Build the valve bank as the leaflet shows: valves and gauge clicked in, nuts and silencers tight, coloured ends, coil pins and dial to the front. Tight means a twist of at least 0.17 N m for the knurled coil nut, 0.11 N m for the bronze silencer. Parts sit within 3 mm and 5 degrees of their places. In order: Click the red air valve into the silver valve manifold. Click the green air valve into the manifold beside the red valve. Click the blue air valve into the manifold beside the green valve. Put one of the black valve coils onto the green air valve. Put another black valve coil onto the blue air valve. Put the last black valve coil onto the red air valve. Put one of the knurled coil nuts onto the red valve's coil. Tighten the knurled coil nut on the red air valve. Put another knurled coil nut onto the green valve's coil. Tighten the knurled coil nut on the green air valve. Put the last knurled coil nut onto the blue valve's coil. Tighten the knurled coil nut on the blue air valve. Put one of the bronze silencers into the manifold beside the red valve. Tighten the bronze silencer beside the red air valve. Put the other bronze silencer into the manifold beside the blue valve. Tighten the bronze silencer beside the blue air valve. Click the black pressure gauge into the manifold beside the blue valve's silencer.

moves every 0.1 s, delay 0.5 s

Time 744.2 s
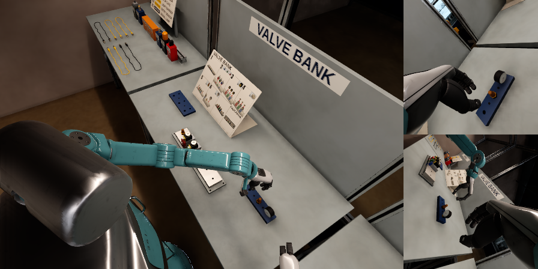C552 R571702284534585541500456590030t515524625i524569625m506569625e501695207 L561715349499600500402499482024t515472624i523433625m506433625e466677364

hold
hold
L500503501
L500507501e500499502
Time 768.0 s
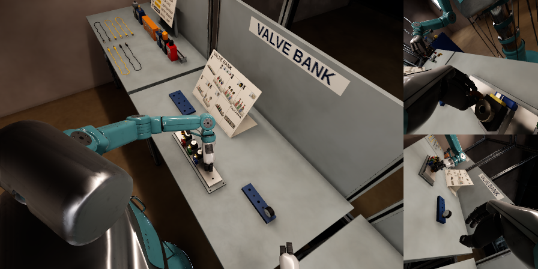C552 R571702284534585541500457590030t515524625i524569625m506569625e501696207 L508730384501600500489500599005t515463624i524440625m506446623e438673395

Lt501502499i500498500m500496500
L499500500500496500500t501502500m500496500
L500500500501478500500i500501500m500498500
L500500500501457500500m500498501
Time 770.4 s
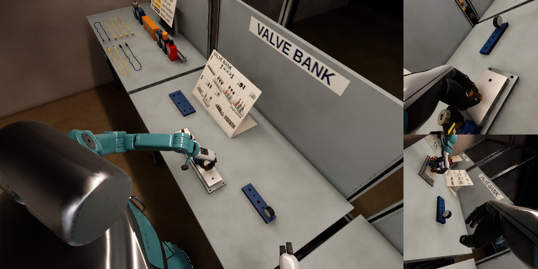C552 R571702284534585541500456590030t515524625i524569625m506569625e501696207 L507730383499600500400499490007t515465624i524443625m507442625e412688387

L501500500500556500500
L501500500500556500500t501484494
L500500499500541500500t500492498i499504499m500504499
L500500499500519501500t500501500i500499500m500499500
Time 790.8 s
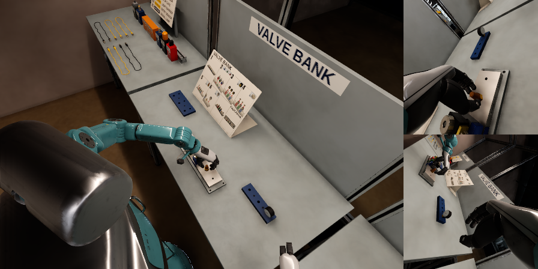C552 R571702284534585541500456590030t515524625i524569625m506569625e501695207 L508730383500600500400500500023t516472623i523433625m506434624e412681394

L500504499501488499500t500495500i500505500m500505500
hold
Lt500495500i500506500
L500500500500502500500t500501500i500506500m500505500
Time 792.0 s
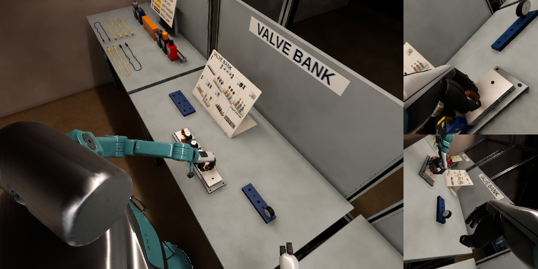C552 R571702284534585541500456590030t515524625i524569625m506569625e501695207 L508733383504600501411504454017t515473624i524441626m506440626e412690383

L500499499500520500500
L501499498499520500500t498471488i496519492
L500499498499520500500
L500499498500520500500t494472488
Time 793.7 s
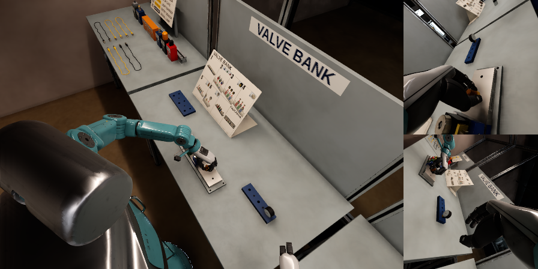C552 R571702284534585541500456590030t515524625i524569625m506569625e501695207 L508733384504600499403504525009t523466623i523439626m504445624e412676398

L501499497499488501500t501501500i500499500m500499500
L501499497499488502500t501501500i499498500m500498500
L500498498500493502500t500501500i499498500m500498500
L501495498500503502500t500501500i499498500m500497500
L501493498500510502500t498507500i500493499m500490500
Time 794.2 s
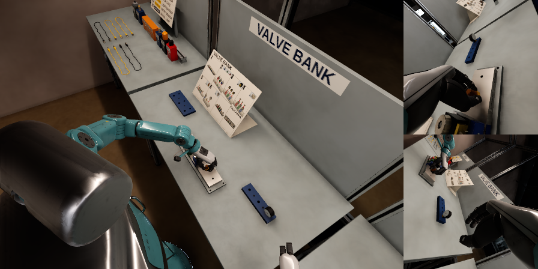C552 R571702284534585541500456590030t515524625i524569625m506569625e501695207 L508733384504600500403504524009t522466623i523439626m504444624e412677397

L500492499500513501500t495508500m501488500
L500494500500511500500t494505501i501495500m502491501
L500497501500506500500
hold
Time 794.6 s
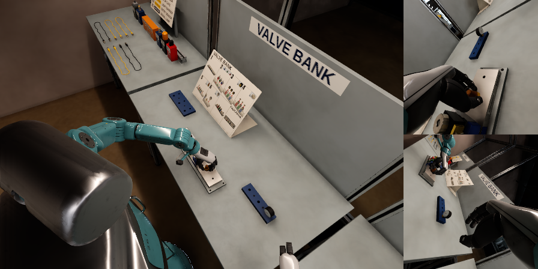C552 R571702284534585541500456590030t515524625i524569625m506569625e501695207 L508733383502600500400502510015t522469624i523436626m504442624e412678396

Lt499499500i500501500
hold
Lt499500500e500503497
Le499512491
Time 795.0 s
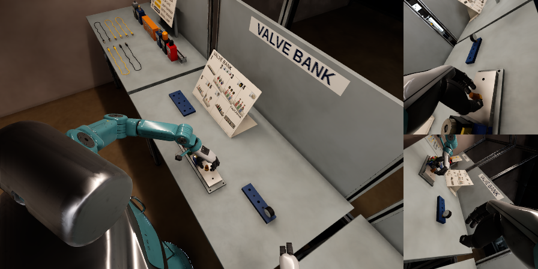C552 R571702284534585541500456590030t515524625i524569625m506569625e501695207 L508730383501600500403501525030t518476624i523430625m505431625e414676398

L500500499t499500500e499519485
Le500522481
Le501521479
Le503521478
Le504519479
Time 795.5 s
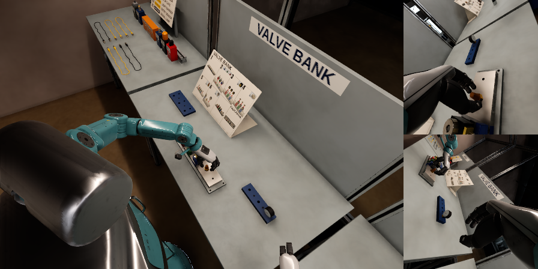C552 R571702284534585541500456590030t515524625i524569625m506569625e501695207 L508730383500600500403500526030t516476625i524431626m506430625e414676398

hold
hold
R500493501499502501500 L500492502
R500487503498504503500 L499483502
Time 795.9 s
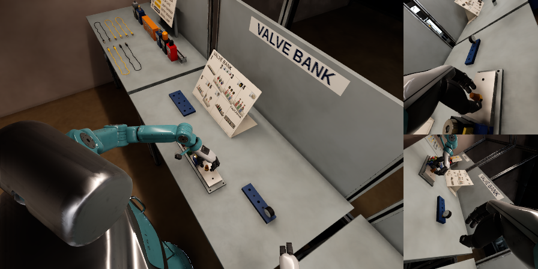C552 R571702284534585541500456590030t515524625i524569625m506569625e501695207 L508730383500600499403501526030t515476625i524431626m506430625e414684391

R501489513496507506500 L499472502501500499500
R502497524495511509500 L498464505502501496500
R503502531495513510500 L492464517504501491500e483491509
R503506532495514511500 L485470530505501486500
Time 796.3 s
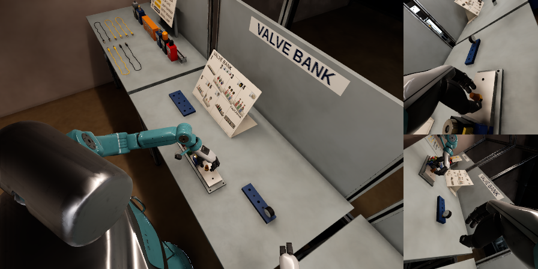C552 R571702284534585541500457590030t515524625i524569625m506569625e502695207 L508729383500600500403500526030t515476625i524431626m506430625e414689386

R502509532495514512500 L482475538506502484500
R502510531496514512500i500501500m500501500 L482477540506501484500
R503511530497514511500 L482478541505500484500
R503511529498514511500t500499500 L482480541505500484500e468491499
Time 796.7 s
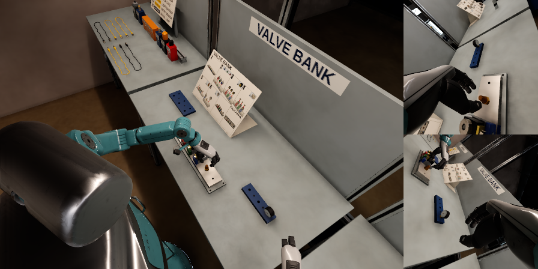C552 R571699291530590531516463592030t515524625i524569625m506569625e507695215 L507716385505600502404504527030t515476625i524431626m506430625e411685389

R503511529499514512500e506497529 L482484540505500484500
R503511528500514512500e511493520 L484489536504499486500
R504512527501514511500e513490514 L490500524503498490500
R503512526501515511500e513490513 L496510510502499494500
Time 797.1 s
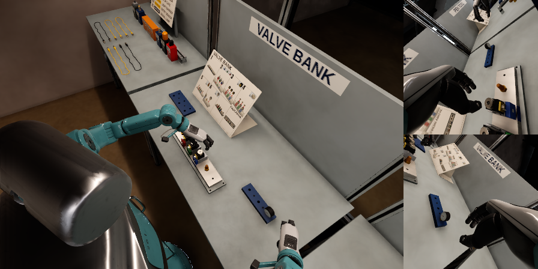C552 R572702302520596521537473589030t515524625i524569625m506569625e510696227 L501707399525596510407521529030t515476625i524431626m506430625e399681392

R503513525502515511500e510491515 L499510502
R503514524503515511500i500501500m500501500e507493516
R502516521503514510500e505494514
R502517517503513509500e504495510
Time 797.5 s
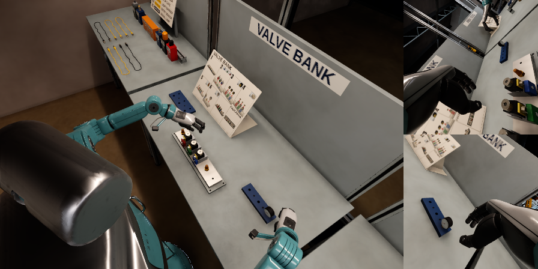C552 R572707315506599516559483579032t515523625i524570625m506570625e513694239 L494699416546587516414540531030t515476625i524431626m506430625e388678391

R502516509503510507500e503496502
R501514502503506504500e503498495
R500508499e502500495
R500504499500501500500e501501498
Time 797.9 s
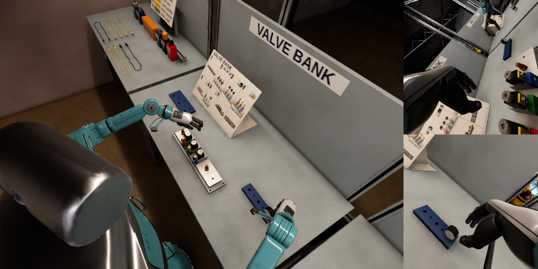C552 R573714327492598519579495562032t515523625i524570625m506570625e518690247 L493702418550584518416544531030t515476625i524431626m506430625e387681388

hold
R500499500500500500500
R500500500
R500503500
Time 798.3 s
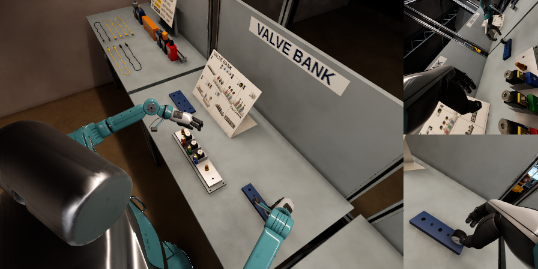C552 R573719331486596523586500552033t515523625i524571625m506571625e519689248 L493702418550585518416544531030t515476625i524431626m506430625e387680388

R500508501e502498497
R499514502e504497495
R500518502e501500497
R499518502e498503500
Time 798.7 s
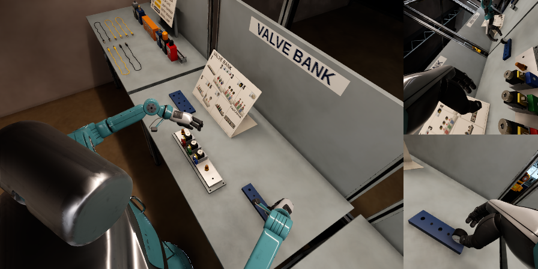C552 R573720330486596523586500551033t515523625i524571625m506571625e519689247 L493702418550585518416544531030t515476625i524431626m506430625e387681388

R498515503t500504500i500497500m500497500e496503502
R499510502t500507500i500495500m500495500e497501502
R500507500i500495500m500495500
R500503500t500506500i500495500m500495500
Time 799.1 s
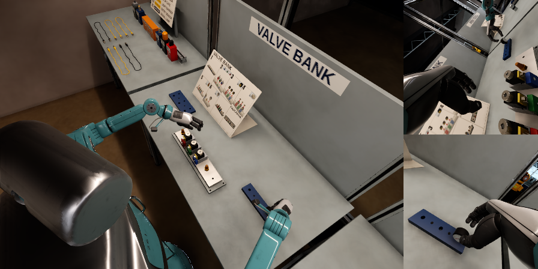C552 R573724331486596523586500551033t515523625i524571625m506571625e520688246 L493702418550585518416544531030t515476625i524431626m506430625e387680388

Rt500505500i500495500m500495500
Rt500501500i500495500m500495500
Rt500506498i500497499m500498499
Rt502518494i499493498m500494497
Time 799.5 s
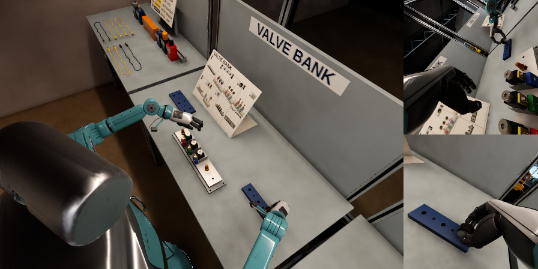C552 R573730332486596524586500551025t515528625i524568626m506568625e519689247 L493702418550585518416544531030t515476625i524431626m506430625e387680388

Rt503529489i498490496m499490495
Rt504530488i498487495m499487494
R500497500t503529488i498486495m499486494
R500494500
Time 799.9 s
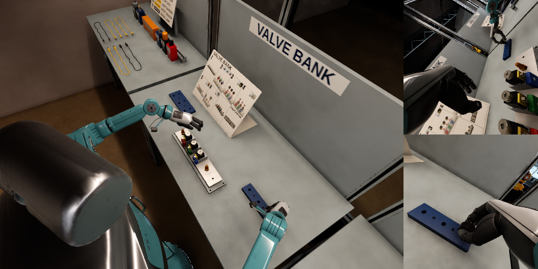C552 R573731332486596524586500551019t515530625i524564626m506564626e519689247 L493702418550585518416544531030t515476625i524431626m506430625e387680388

R500490500
R500486500
R498477501
R494471505
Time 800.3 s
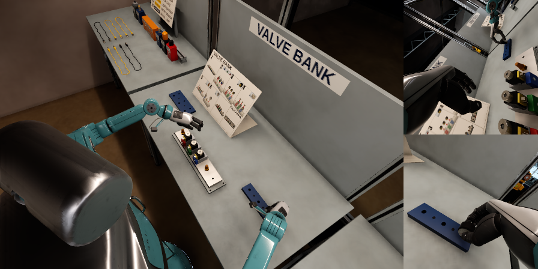C552 R573731332486596524586500551017t515533624i524564625m506564625e519689247 L493702418550585518416544531030t515476625i524431626m506430625e387680388

R480475515e506495503
R465483525e505495505
R458489529e500497511
R456492531e493501518
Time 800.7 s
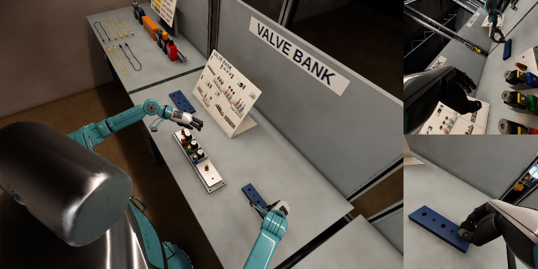C552 R573727332486596523586500551016t515533624i524563625m507564625e519689246 L493702418550585518416544531030t515476625i524431626m506430625e387680388

R456494531e487503523
R456495531e484503525
R456495531e483502526
R456496531e483500527
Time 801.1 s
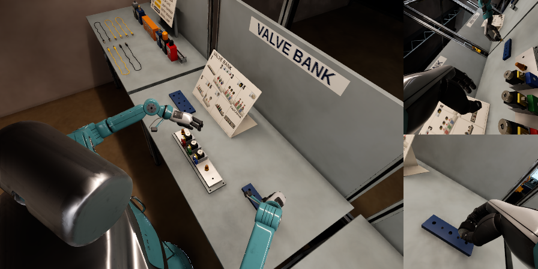C552 R565717337487596524586500551016t515533624i524563625m507564625e521687248 L493702418550585518416544531030t515476625i524431626m506430625e387681388

R456497531e491494525
R456498531e500486524
R458501530e503482524
R461506527e501482524
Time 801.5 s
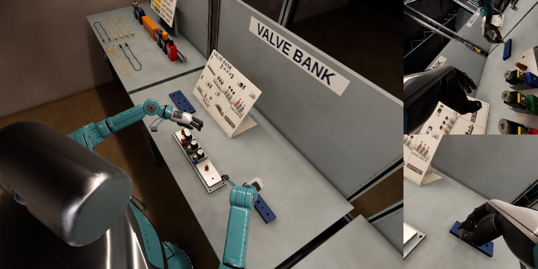C552 R543714352486596524586500551016t515533624i524563625m507564625e515688260 L493702418550585518415544531030t515476625i524431626m506430625e387680388

R475514517e502488514
R490520507e503494504
R499518501t504528489e504497499
R501510500e504498499 L500500500
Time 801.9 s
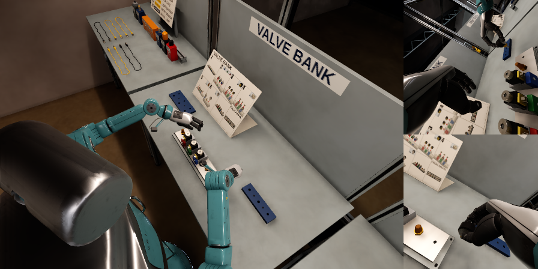C552 R526713363486596523586500551016t515533624i524563625m507564625e512685268 L493702418550585518415544531030t515476625i524431626m506430625e387680388

R500504500e503499499
Re501500498
hold
hold
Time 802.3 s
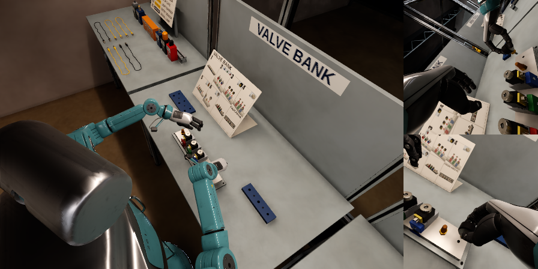C552 R515719371486596523586500551016t515533624i524563625m507564625e513680275 L493702418550585518416544531030t515476625i524431626m506430625e387680388

hold
R499502499501501499500
R499504497502501498500e502501497
R498505497502501498500e503500497
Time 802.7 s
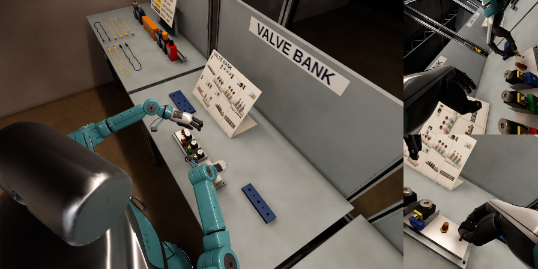C552 R515721371486596524586500551016t515533624i524563625m507564625e514679275 L493702418550585518416544531030t515476625i524431626m506430625e387681388

R499504498501501498500e503498499
R499505500e503497500
R500505500e504496501
R500505500e503496501
R500505500e503497501
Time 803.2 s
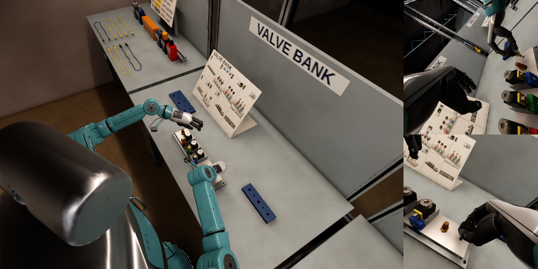C552 R515722371488596526587497550016t515533624i524563625m507564625e515679273 L493702418550585518416544531030t515476625i524431626m506430625e387680388

R500506500e503497501
R500506500e503496501
R501505500e503496501
R500505500e503496501
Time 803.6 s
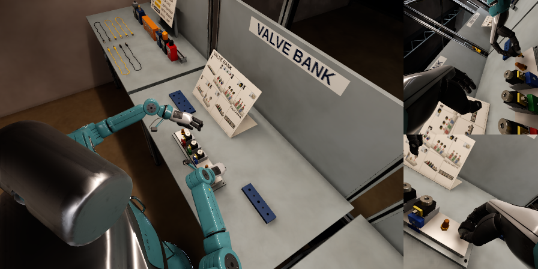C552 R515724370490596526587496549016t515533624i524563625m507564625e516678274 L493702418550585518416544531030t515476625i524431626m506430625e387681388

R500506500e502497501
R500508499e500499500
R500509499
R500511499
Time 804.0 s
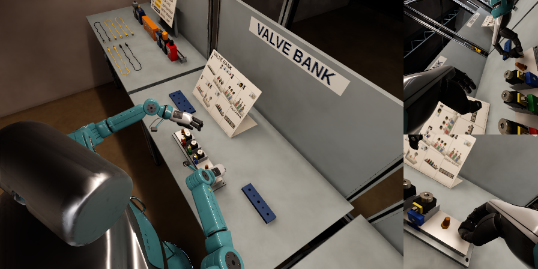C552 R515727370490596526587496549016t515533624i524563625m507564625e517676274 L493702418550585518416544531030t515476625i524431626m506430625e387680388

R500512499
hold
hold
hold
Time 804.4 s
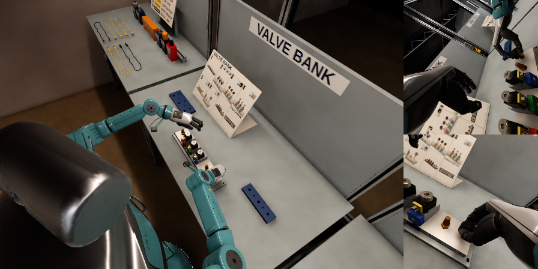C552 R515728370490596527587495550016t515533624i524563625m507564625e518675275 L493702418550584518416544531030t515476625i524431626m506430625e387680388

R500505500t501515495i499493498m499493497
R500500499t501500500i500499500m500499500
R500499500t500499500i500501500m500501500
Rt500499500i500502500m500501500
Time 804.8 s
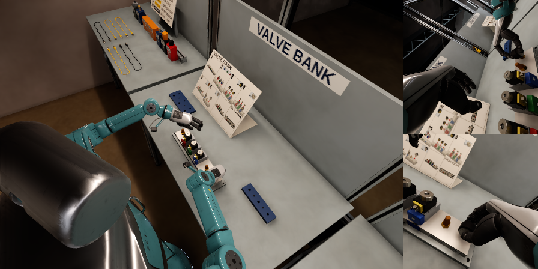C552 R515728370490596527587495550016t515533624i524563625m507563625e518675275 L493702418550584518416544531030t515476625i524431626m506430625e387680388

Rt500499500i500502500m500502500
Rt500498500i500503500m500503500
Rt500493500i500505500m500506500
Rt500494500i499504500m500504500
Rt500496500i499501500m500501500
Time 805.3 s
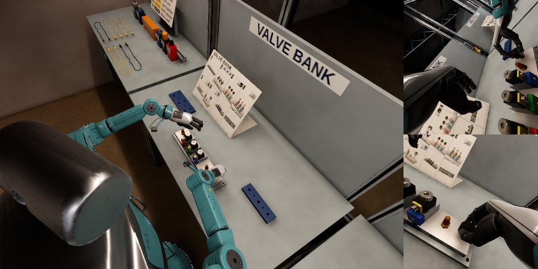C552 R515728370489596526587496549019t515530625i525564625m507564625e518675275 L493702419550585518415544531030t515476625i524431626m506430625e387681388

hold
R500498500i500499500 L500500500
R500492499 L498495499
R501483498t500498500i500502500m500502500 L494491497t500502500i500498500m500498500
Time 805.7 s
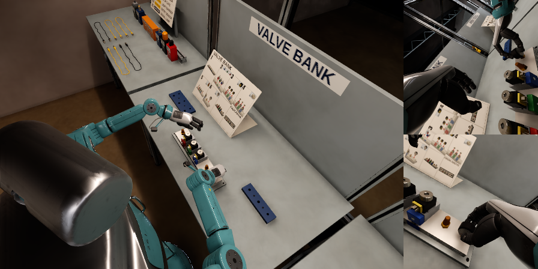C552 R515728370489596526587496549025t515528625i525568625m507568625e518675275 L493702418550585518416544531030t515476625i524431626m506430625e387680388

R501471495i500503500m500503500e515486498 L484489493t500505500i500495500m500495500
R499461490e520482496 L474489488t500502500i500498500m500498500
R497457481500500500500t500494500i500506500m500506500e520484489 L469490486t500506500i500494500m500494500
R496458473t500498500i500502500m500502500e519488484 L470492486t500501500i500499500m500499500
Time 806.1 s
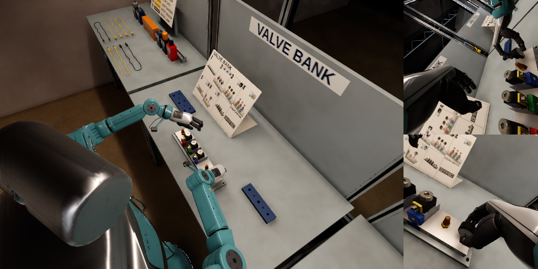C552 R515727370489596526587496549030t515524625i524569625m507569625e518675275 L493702418550585518416544531030t515476625i524431626m506430625e386680388

R496461470t500493500i500506500m500506500e518489484 L479499490t500507500i500493500m500494500
R496465472t500498500i500501500m500501500e515490486 L489505495t500510500i500491500m500491500
R497478480t500493500i500506500m500506500e510494490 L496505499
R498491487t500492500i500508500m500508500
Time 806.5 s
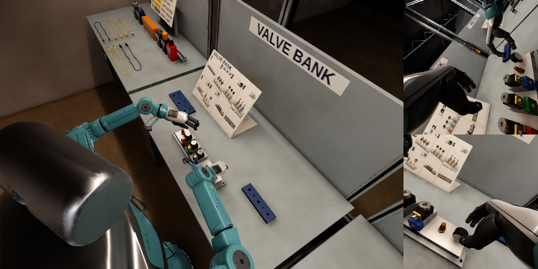C552 R515716368490596526587496549034t515522625i524571625m507572625e523671274 L487697416550584518416544531037t515479625i524427626m506427625e380678386

R499498494 L500501500
hold
hold
hold
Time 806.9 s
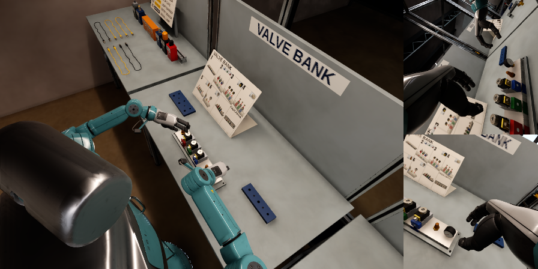C552 R513699356490596527587496549045t515517625i524577625m507577625e531666267 L478696411550584518416544531048t515485625i524421626m506421625e372678380

L493498503
L485495507
L474492513
L465490518
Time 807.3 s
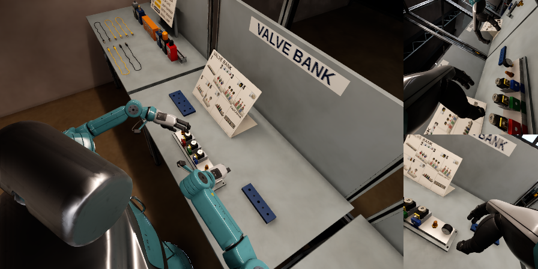C552 R513696353490596526587496549060t515510625i524584625m507584625e532665265 L477697411550585518416544531059t515491625i524416626m506416625e372678379

L461488520
L461488519
L469491515
L480494510
